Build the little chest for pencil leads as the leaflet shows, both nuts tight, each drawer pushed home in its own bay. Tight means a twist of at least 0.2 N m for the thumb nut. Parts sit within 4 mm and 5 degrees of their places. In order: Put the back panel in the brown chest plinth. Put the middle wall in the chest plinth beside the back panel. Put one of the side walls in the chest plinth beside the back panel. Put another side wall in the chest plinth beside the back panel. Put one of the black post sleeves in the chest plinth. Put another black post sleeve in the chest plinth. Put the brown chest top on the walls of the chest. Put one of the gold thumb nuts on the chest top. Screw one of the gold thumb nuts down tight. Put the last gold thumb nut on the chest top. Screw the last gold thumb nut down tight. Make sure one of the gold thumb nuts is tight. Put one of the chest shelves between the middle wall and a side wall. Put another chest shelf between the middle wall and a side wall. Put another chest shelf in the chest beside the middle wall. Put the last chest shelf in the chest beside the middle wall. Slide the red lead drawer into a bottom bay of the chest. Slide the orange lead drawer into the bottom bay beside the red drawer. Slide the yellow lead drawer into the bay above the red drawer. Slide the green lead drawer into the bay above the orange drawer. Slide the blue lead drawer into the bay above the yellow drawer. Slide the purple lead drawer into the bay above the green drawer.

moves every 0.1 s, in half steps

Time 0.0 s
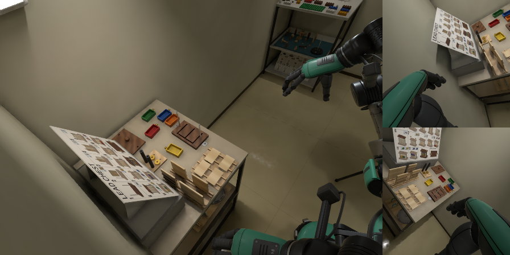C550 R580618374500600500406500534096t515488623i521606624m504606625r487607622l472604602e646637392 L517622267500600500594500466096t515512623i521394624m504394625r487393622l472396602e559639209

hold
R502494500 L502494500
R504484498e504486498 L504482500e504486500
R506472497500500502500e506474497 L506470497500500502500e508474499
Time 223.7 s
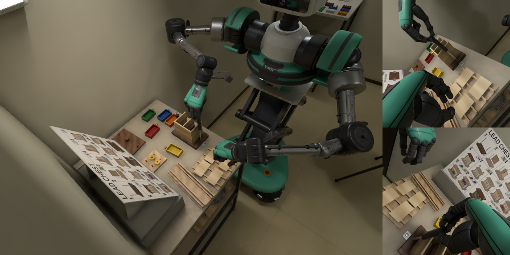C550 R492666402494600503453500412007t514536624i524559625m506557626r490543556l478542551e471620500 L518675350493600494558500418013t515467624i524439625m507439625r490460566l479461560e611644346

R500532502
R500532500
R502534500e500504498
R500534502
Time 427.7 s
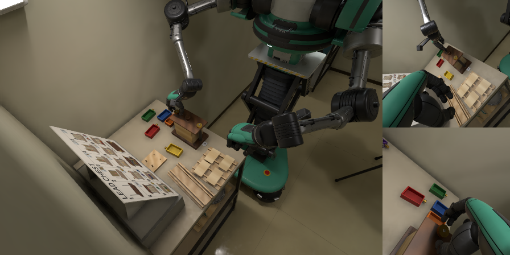C550 R466680425499600499418499557035t515521624i524572625m506572625r490540566l479539559e476596487 L527639339493600494558500418013t515467624i524439625m507439625r490460566l479461560e609618358

R500500502500422500500
R500500502500424500500
R500500502500424502500
R500500502500422502500e503478560
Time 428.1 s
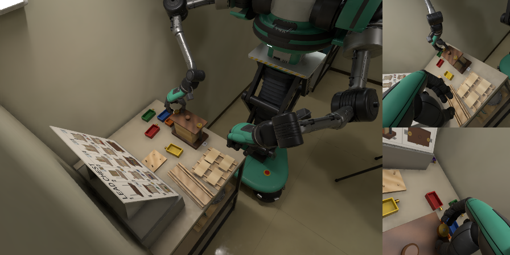C550 R466681426499600499400499501035t515521624i524572625m506572625r490540566l479539559e475592499 L527639339493600494558500418013t515467624i524439625m507439625r490460566l479461560e609618358

R500498500500422500500
R500498500500422500500
R502502500500426500500
R500500500498430500500e515500557
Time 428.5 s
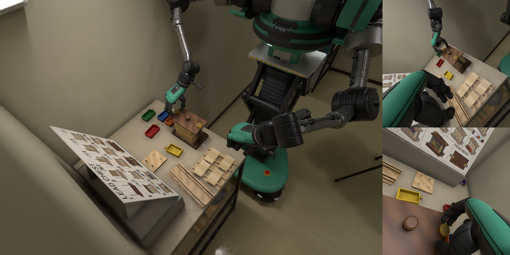C550 R466680426499600500416499446035t515521624i524572625m506572625r490540566l479539559e477588511 L527639339493600494558500418013t515467624i524439625m507439625r490460566l479461560e609618358

R498498500498442498500
R496498500500458498500e510506533
R496498498498478500500
hold
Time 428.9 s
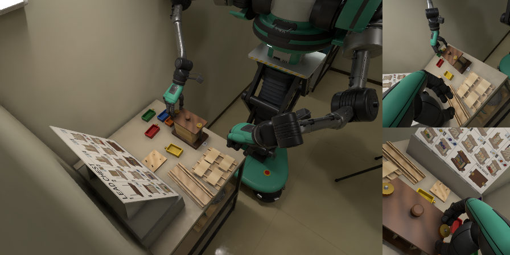C550 R466681426499600499438499421035t515521624i524572625m506572625r490540566l479539559e479589519 L527639339493600494558500418013t515467624i524439625m507439625r490460566l479461560e609618358

hold
hold
hold
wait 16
Rt500503500i500498500m500498500
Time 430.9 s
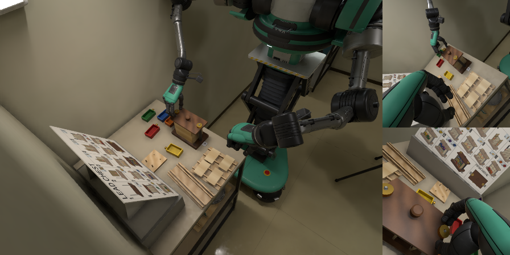C550 R466680425499600498438498421035t515521624i524572625m506572625r490540566l479539559e479589519 L527639339493600494558500418013t515467624i524439625m507439625r490460566l479461560e609618358

Rt500504500i500497500m500496500
Rt500504500i500497500
Rt500504500i500497500m500496500
Rt500503500i500497500m500496500
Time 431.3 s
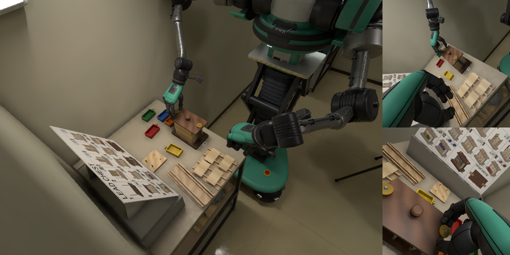C550 R466680425499600498438498421026t515526624i524568625m506567625r490540566l479539559e479589519 L527639339493600494558500418013t515467624i524439625m507439625r490460566l479461560e609618358

Rt500503500i500497500m500496500
Rt500503500i500497500m500496500
Rt500503500i500497500m500501500
Rt500499500i500497500
Ri500497500
R500500500500502500500t500502500i500501500m500499500
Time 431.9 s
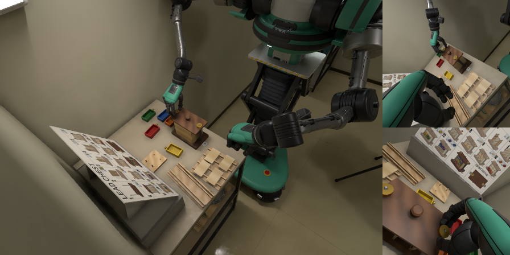C550 R466680425499600498438498422023t515527624i524564625m506566625r490540566l479539559e479589519 L527639339493600494558500418013t515467624i524439625m507439625r490460566l479461560e609618358

R500500500502516500500t501507498i500498499m500496499r500500499l500500499
R500500502502532500500t501509498r500500497l500500497
R500500500500550500500t500506499l501500497
R498500500500564500500t501506499r500500497
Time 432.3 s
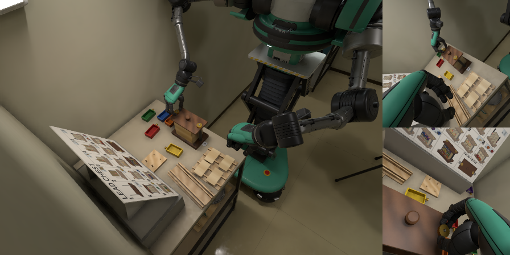C550 R466680426499600499418499443019t514530624i524564625m507565625r490540563l479539557e478591516 L527639339493600494558500418013t515467624i524439625m507439625r490460566l479461560e609618358

R500500500500570500500t501508499i499497500m499496499r500500497l501501498
R500500498500570500500t502509497i499496499l500500498
R500500498500570500500t502510497i499495499m500495498r500500497l500500498
R500500500500570500500t502511497m500494498r500500497l500500498
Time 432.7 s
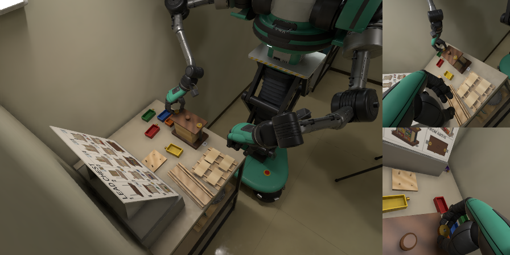C550 R466680425499600498400499492018t515531624i524563625m506565625r490540560l479540554e476594505 L527639339493600494558500418013t515467624i524439625m507439625r490460566l479461560e609618358

R500500500500570500500t502512497i499495499l500501498
R500500502500572500500t502513497i499494499m500493498r500501498l500501498e499512440
R500500502502572498500t502511497i499495499m500494498r500501498
R500500502502570498500t501508498i499496499m500495498l500501499
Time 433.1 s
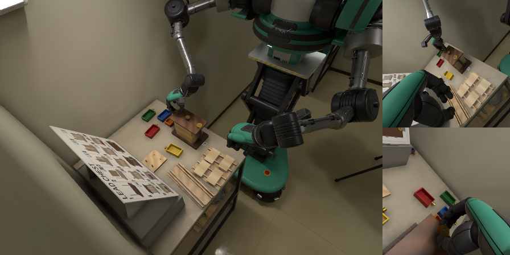C550 R466680425499600499410500544018t515531624i524563625m507564625r490541557l479541552e476597492 L527639339493600494558500418013t515467624i524439625m507439625r490460566l479461560e609618358

R500500502500568500500r500501499l500501499
R500500502500568500500t501510497
R500500502500570498500t500509498r499501499
R500500500500570498500
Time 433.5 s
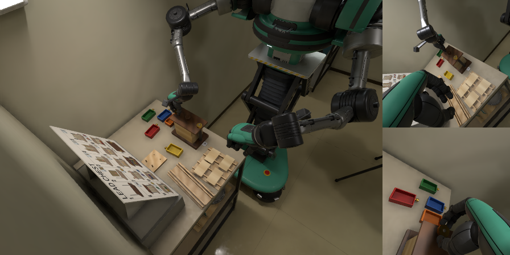C550 R466680425499600499445500583018t515530624i524563625m507564625r490542556l478542551e478602484 L527639339493600494558500418013t515467624i524439625m507439625r490460566l479461560e609618358

R500500500500570500500t500511497i499495498r499502499
R500498502500570500500t501513496m499494498e508502469
R502498502500568498500i499495498e504488469
R500498500500568498500t501514496
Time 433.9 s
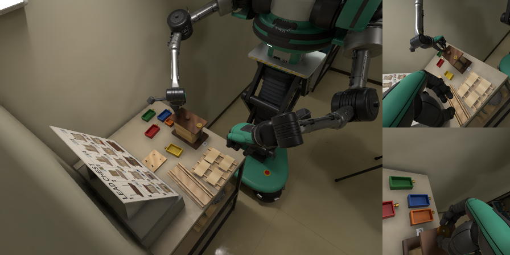C550 R465680425499600500495500600018t515530624i524563625m506564625r489543556l478542551e479603477 L527639339493600494558500418013t515467624i524439625m507439625r490460566l479461560e609618358

R502498500500570500500e504502485
R502498502498570500500
R502498502498568500500
R502498502498568500500
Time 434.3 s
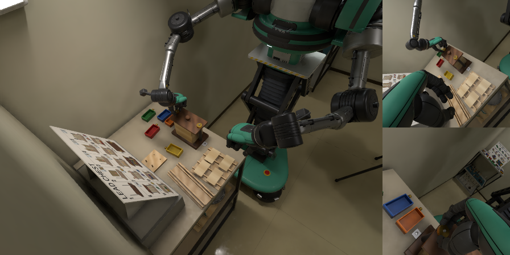C550 R465680425499600500546501589018t515530624i524562625m506563625r489543556l478542551e480604475 L527639339493600494558500418013t515467624i524439625m507439625r490460566l479461560e609618358

R504498500498570498500
R504498500498570498500
R504500500498568500500
R504500500498568500500
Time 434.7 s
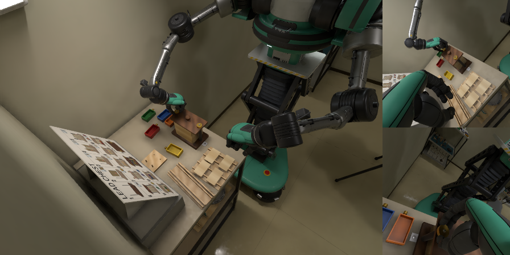C550 R465680425499600500584501554018t516530624i524562625m506563625r489543556l478542551e480606478 L527639339493600494558500418013t515467624i524439625m507439625r490460566l479461560e609618358

R504500500498570500500
R502500500498570500500
R504500500498570498500
R504498498498570498500
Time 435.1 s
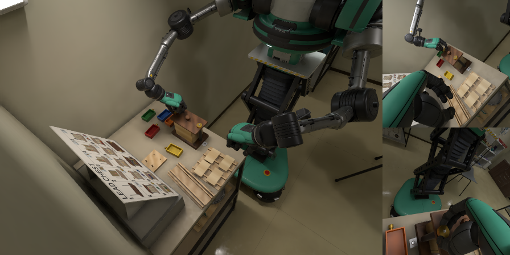C550 R465681425500600501600500503017t515530624i523562624m506563625r489543556l478542551e479607487 L527639339493600494558500418013t515467624i524439625m507439625r490460566l479461560e609618358

R502498498498570500500
R502500498498568500500
R504498498496568500500
R504498500498570500500t499510497i500498500m500497499
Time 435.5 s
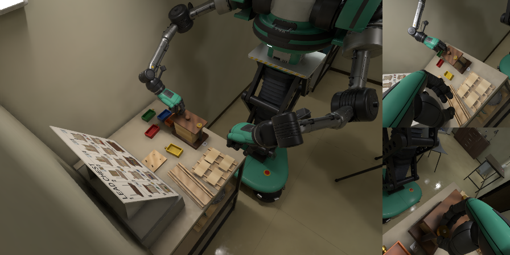C550 R465680425500600500588500452017t515530624i523562624m506563625r489543556l478542551e479607501 L527639339493600494558500418013t515467624i524439625m507439625r490460566l479461560e609618358

R504498500498568500500t499511497
R502498498498562500500t500513496i499497499m500496498
R502498498498548500500t502515496m500495498
R502498498498534500500i499497499
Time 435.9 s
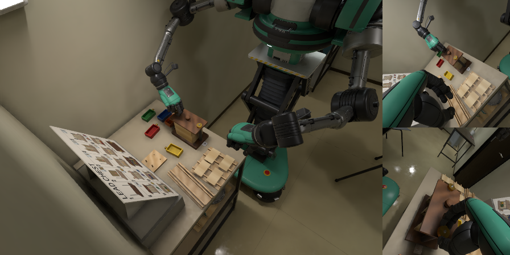C550 R466680426500600500561500421018t513530624i523562624m506563625r489543556l478542551e480604513 L527639339493600494558500418013t515467624i524439625m507439625r490460566l479461560e609618358

R502498498498518502500
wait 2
Rt502510497i500497499m500496498
Rt500503500i500499500m500499500
Rt500499500i500501500m500501500
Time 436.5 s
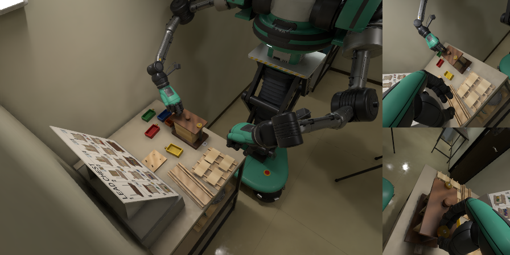C550 R466680425500600499557500418019t513528624i524562625m506564625r489543556l478542551e480603515 L527639339493600494558500418013t515467624i524439625m507439625r490460566l479461560e609618358

R500498498500498500500t500499500i500502500m500502500
Rt500499500i500503500m500502500
Rt500499499i500503500m500503500
Rt500494499i500507500m500506500r500499502l500499501
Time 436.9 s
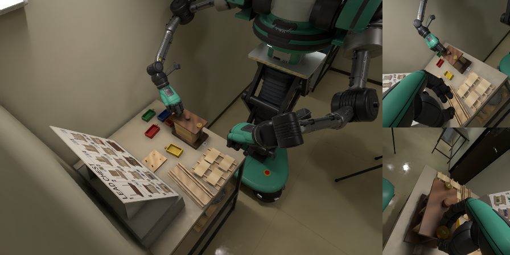C550 R466680425500600499557500418025t514526624i523565625m506567625r489543556l478542551e480603515 L527639339493600494558500418013t515467624i524439625m507439625r490460566l479461560e609618358

Rt501494499m500506500r500498504l501498503
Rt501495500i500505500r501497505l501498505
Rt501499501i500503501r500499506
hold
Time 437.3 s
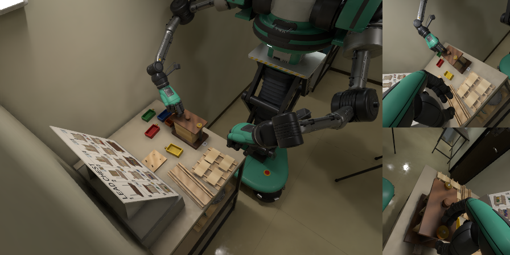C550 R466680425500600499557500418036t514521624i524572625m506572625r490540562l479539556e480603515 L527639339493600494558500418013t515467624i524439625m507439625r490460566l479461560e609618358

Rr500500504l500500502
R502500500500496500500r500500502
R502500500500482500500r500500502l500500502
R500500500500464500500l500500502
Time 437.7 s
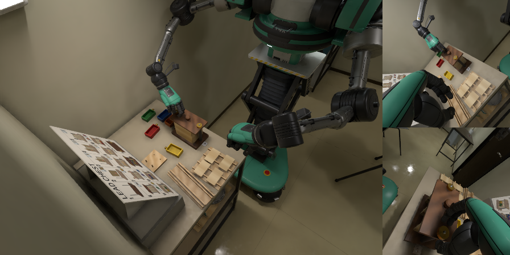C550 R466680425500600499565500424035t515521625i524572626m506572625r490541565l479539558e480604514 L527639339493600494558500418013t515467624i524439625m507439625r490460566l479461560e609618358

R500500498500444500500
R500500498500428502500
R500500498502422502500
R500500500502422502500
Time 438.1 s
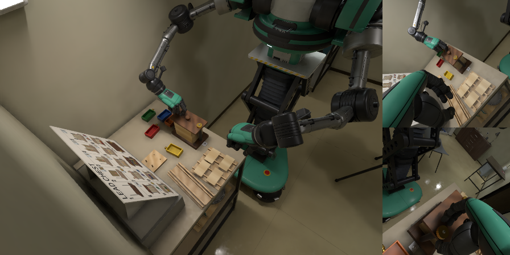C550 R466681425499600499594500467035t515521625i524572626m506572625r490541566l479539559e479607501 L527639339493600494558499418013t515467624i524439625m507439625r490460566l479461560e609618358

R500498500502422500500
R498498500502422502500
R500500500502420502500
R500500500502420502500
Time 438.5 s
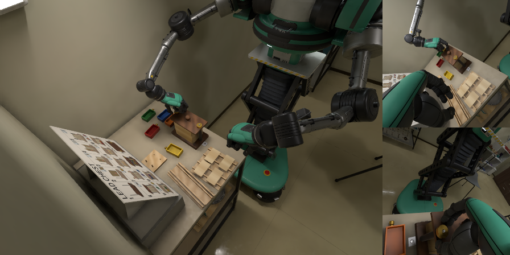C550 R466681425500600499597501526035t515521625i524572626m506572625r490541566l479539559e479608486 L527639339493600494558499418013t515467624i524439625m507439625r490460566l479461560e609618358

R500500498502420502500
R500498500502422502500
R500498500502422502500
R500498500502420502500
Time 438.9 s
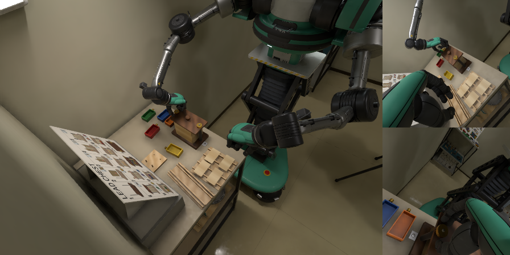C550 R466680425500600499566501575035t515521625i524572626m506572625r490541566l479539559e480607477 L527639339493600494558500418013t515467624i524439625m507439625r490460566l479461560e609618358

R500500500502420502500
R500500502502422502500
R500500502500422502500
R500500502500422502500
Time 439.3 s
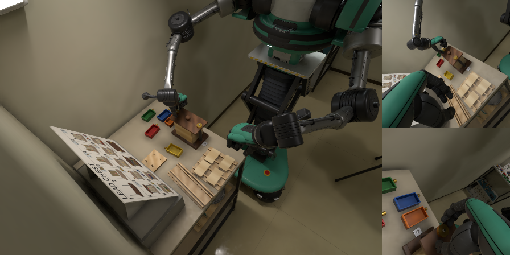C550 R466680425499600499511501599035t515521625i524572626m506572625r490541566l479539559e480604476 L527639339493600494558500418013t515467624i524439625m507439625r490460566l479461560e609618358

R500500500502422502500
R500500500502424502500
R502500500500424500500
R502498502500422500500
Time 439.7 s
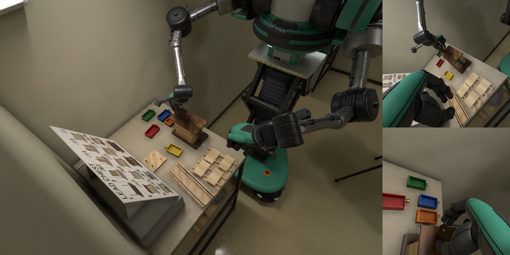C550 R466681425499600499454500589035t515521625i524572626m506572625r490541566l479539559e478601479 L527639339493600494558500418013t515467624i524439625m507439625r490460566l479461560e609618358

R500498502500422502500
R500500502502424502500
R500500500502424500500
R502500500500422500500e491472545
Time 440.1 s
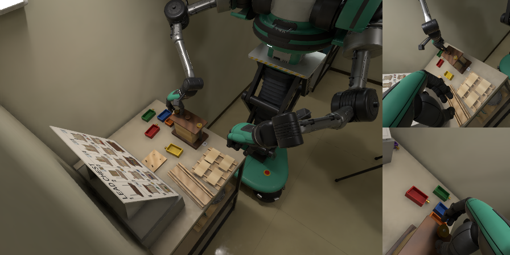C550 R466680425499600499412499548035t515521625i524572626m506572625r490541566l479539559e476597487 L527639339493600494558500418013t515467624i524439625m507439625r490460566l479461560e609618358

R500498502500422500500
R500500502500422500500
R500500502500422500500
R502500502500422500500
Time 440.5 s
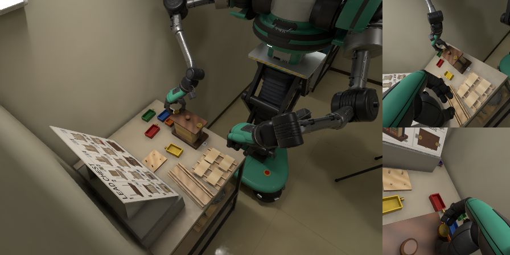C550 R466680425499600500400499490035t515521625i524572626m506572625r490541566l479539559e475592499 L527639339493600494558500418013t515467624i524439625m507439625r490460566l479461560e609618358

R500498500498424500500
R500498500498424500500
R500498500500426500500
R500500502500432500500
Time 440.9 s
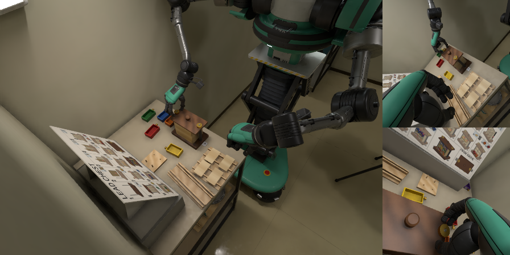C550 R466680425499600500422499438035t515521625i524572626m506572625r490541566l479539559e477589513 L527639339493600494558500418013t515467624i524439625m507439625r490460566l479461560e609618358

R498500500498446500500
R496498500498462500500e509504527
R496498500498482500500
hold
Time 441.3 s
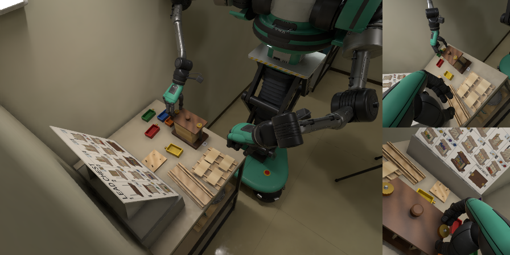C550 R466680426499600499438498421035t515521625i524572626m506572625r490541566l479539559e479589519 L527639339493600494558500418013t515467624i524439625m507439625r490460566l479461560e609618358

R500500500500500498500
hold
R500498500500500500500
hold
hold
R500500500
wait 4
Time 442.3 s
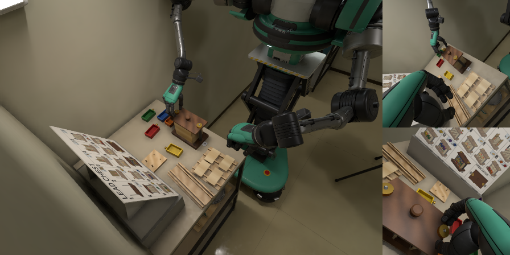C550 R466680426499600499438499421035t515521625i524572626m506572625r490541566l479539559e479589519 L527639339493600494558500418013t515467624i524439625m507439625r490460566l479461560e609618358

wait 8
Rt500503500i500498500m500499501
Rt500506500i500494500m500496501
Rt500506500m500495500
Rt500506500i500494500m500494500
Rt500505500i500494500m500494500
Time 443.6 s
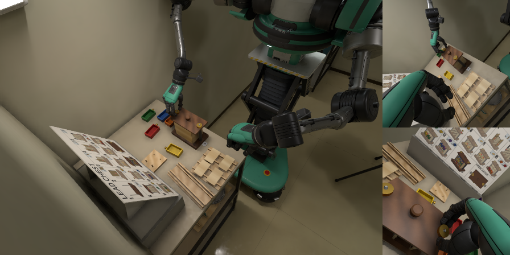C550 R466680426499600499438499421024t515528625i524566626m506567625r490541566l479539559e479589519 L527639339493600494558500418013t515467624i524439625m507439625r490460566l479461560e609618358

Rt500505500i500494500m500495500
Rt500500499i500499500m500494500
Rt501506498i500497498m500497498
Rt501512497i499495498m500496498r500500498l500500498
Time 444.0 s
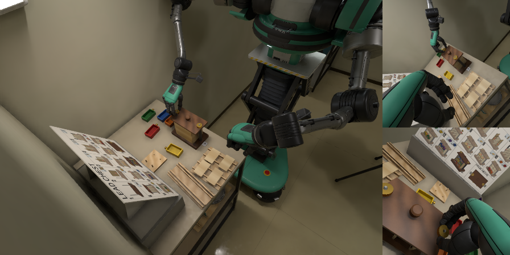C550 R466680425499600499438499421019t515529624i524563625m506564626r490541566l479539559e479589519 L527639339493600494558500418013t515467624i524439625m507439625r490460566l479461560e609618358

Rt501513497i499494498m500496497r500500497l501500497
Rt501511497
Rm500495498r500500497l501501498
Rr500500497l500500498
R500498500500512500500t501511497l500500498
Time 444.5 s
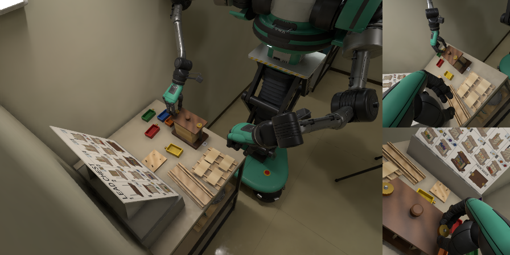C550 R466680426499600499438499421018t515530624i524563625m506564625r490541562l479540555e479589519 L527639339493600494558500418013t515467624i524439625m507439625r490460566l479461560e609618358

R500500498500528500500r500500497l500500498
R500500498500546500500i499494498m500494498l500501498
R498500500500560500500t502513497r500501497l500501498
R498500500500568500500t502513496i499494498m500493497l500501498
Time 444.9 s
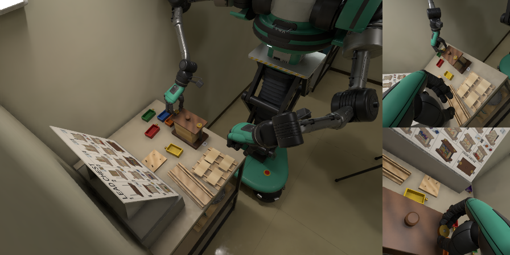C550 R466680425499600499417499445018t514530624i524563625m507564625r490541559l479541553e478591514 L527639339493600494558500418013t515467624i524439625m507439625r490460566l479461560e609618358

R500500500500570500500t502512497m499494498r500501498
R500500500500570500500t502513496r500501498l500501499
R500500502500570500500t502515496i499493498m499493497
R500500502500570500500t502513497i499494499r500501499
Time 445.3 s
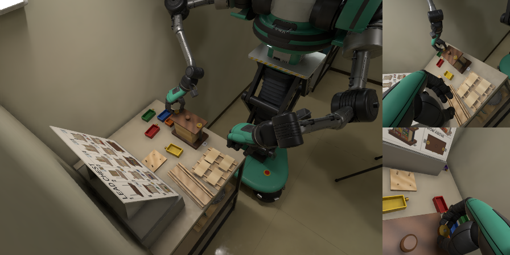C550 R466680425499600498400499495018t515530624i524563625m506564625r490542556l478542551e476595503 L527639339493600494558500418013t515467624i524439625m507439625r490460566l479461560e609618358

R500500502502570500500t502510497i499495499m500495498r500501499
R498500502502570498500e501512441
R500500502500570498500t501510497
R500500502500570500500
